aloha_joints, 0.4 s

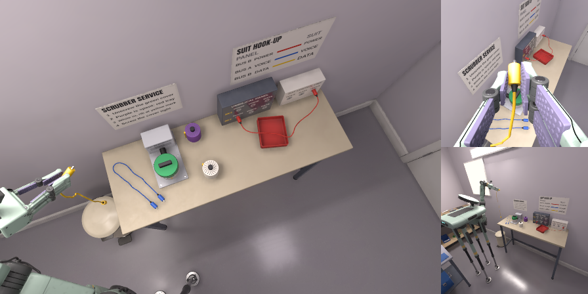R joints -40 124 19 71 62 97 -8, 565 -140 606, 36 -80 -48, -91 -41 0, 17. Torso joints 585. Base. Camera 272 -424 1268, 28 -14 -95, -45 -89 0
[-0.706, 2.164, 0.335, 1.247, 1.089, 1.690, -0.141, 0.14, 0.585, 0.000, 0.000, 0.000]

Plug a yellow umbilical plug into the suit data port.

[-0.706, 2.165, 0.335, 1.246, 1.089, 1.690, -0.142, 0.00, 0.585, -0.005, -0.029, 0.000]
